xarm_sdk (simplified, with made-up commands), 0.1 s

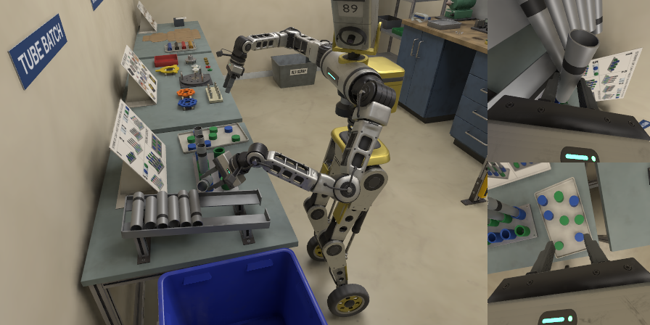R 473 -362 1067, 42 3 -91, 7 -100 0, 56. L 599 231 977, 77 -27 -58, 41 -48 77, 34. Base. Camera 576 1165 1665, -9 -83 -55, -99 13 -4
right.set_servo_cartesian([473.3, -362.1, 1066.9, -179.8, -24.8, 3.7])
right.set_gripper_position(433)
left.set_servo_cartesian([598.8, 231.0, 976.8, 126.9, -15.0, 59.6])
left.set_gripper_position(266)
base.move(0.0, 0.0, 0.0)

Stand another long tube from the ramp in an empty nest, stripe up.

right.set_servo_cartesian([473.2, -362.3, 1066.8, -179.8, -24.8, 3.7])
left.set_servo_cartesian([598.9, 201.5, 980.4, 129.7, -29.8, 51.5])
left.set_gripper_position(0)
base.move(-0.1, 0.0, 0.0)
